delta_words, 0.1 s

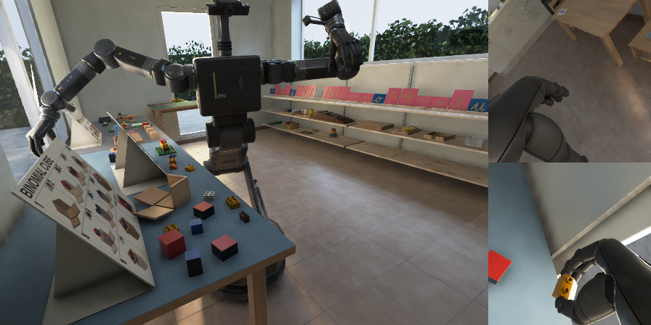R -811 267 969, 0 100 0, -28 0 -96, 25, tips 15 26 124, 24 66 125, 6 67 125, -10 40 60, -21 40 55. L 334 17 941, 0 100 0, -23 0 97, 96, tips 15 12 123, 21 -106 124, 4 -106 125, -13 -107 122, -28 -104 102. Base. Camera 1146, -2 34 94, 100 6 0

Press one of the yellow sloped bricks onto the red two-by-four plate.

R left 5 up 32 away 35 cw 7 close 15t504535485i497480493m499482492r500500498l500500498 L near 1 tipaway 0 B500500500
